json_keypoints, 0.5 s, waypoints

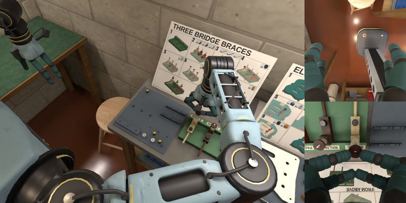R 535 -307 955, 0 0 -100, 1 100 0, 11, tips 19 -13 109, 19 14 109, -19 6 108, -19 -7 108. L 318 250 1047, 0 0 -100, 0 -100 0, 112, tips 19 66 131, 19 -66 131, -19 -66 131, -19 66 131. Base. Camera 93 -344 1553, 51 29 -81, 52 -86 2
{"right": {"points": [535.1, -307.2, 1074.6, 535.0, -322.4, 954.6, 535.3, -291.2, 954.7], "thumb": [18.6, -13.3, 109.2], "index": [18.6, 14.1, 108.7], "middle": [-18.6, 6.3, 108.3], "ring": [-18.6, -6.5, 108.2]}, "left": {"points": [318.5, 249.9, 1167.1, 318.3, 183.9, 1047.1, 318.3, 315.6, 1047.0], "thumb": [18.6, 66.1, 131.0], "index": [18.6, -66.1, 131.0], "middle": [-18.6, -66.1, 131.0], "ring": [-18.6, 66.1, 131.0]}, "base": [0.0, 0.0, 0.000]}

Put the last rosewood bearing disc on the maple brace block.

{"right": {"points": [536.9, -306.3, 1061.5, 536.0, -316.1, 941.5, 536.1, -296.1, 941.5], "thumb": [18.6, -11.2, 108.1], "index": [18.6, 11.0, 106.7], "middle": [-18.6, 4.7, 107.5], "ring": [-18.6, -4.7, 106.8]}, "left": {"points": [318.4, 249.7, 1167.1, 318.3, 183.8, 1047.1, 318.3, 315.5, 1047.0]}, "base": [0.0, -0.1, 0.000]}
